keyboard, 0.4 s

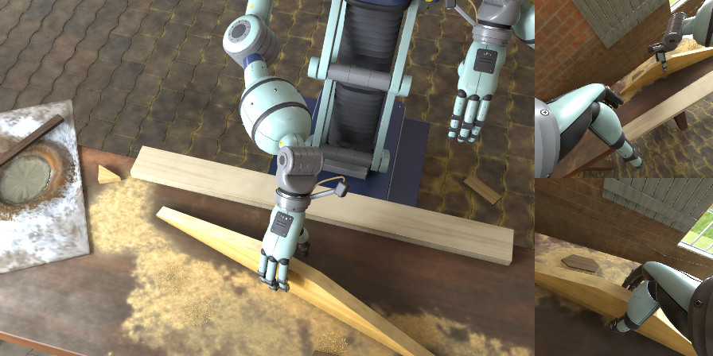R 50 1086 520, 17 98 -11, -52 0 -85, 64, tips 15 7 125, 21 87 125, 4 86 125, -12 87 122. L 353 895 748, 0 100 0, 26 0 96, 96, tips 15 12 123, 21 -106 124, 4 -106 125, -13 -107 122. Camera 1163, 0 83 56, 100 0 0

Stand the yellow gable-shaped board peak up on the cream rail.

R> x12 thumb 0 6 0 index 0 -8 0 middle 0 -8 0 ring 0 -8 0
